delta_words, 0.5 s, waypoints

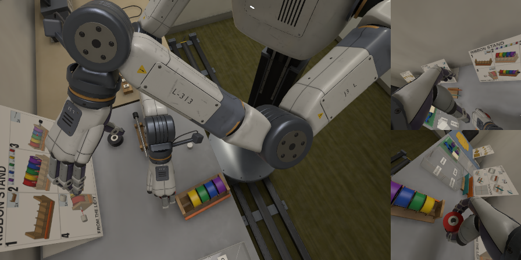R -114 703 171, -16 99 -2, 14 0 -99, 50, tips 15 13 124, 24 78 125, 6 78 125, -10 42 56, -22 42 51. L -197 377 158, 0 100 0, 65 0 76, 96, tips 15 12 123, 21 -106 124, 4 -106 125, -13 -107 122, -28 -104 102. Base. Camera 814, -3 88 47, 100 4 0

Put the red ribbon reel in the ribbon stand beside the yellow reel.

R right 45 up 5 near 18 tipnear 8 ccw 14 tipleft 30 close 15t501515498i500492499m500492498r500500500l500500500 L right 0 B500500500
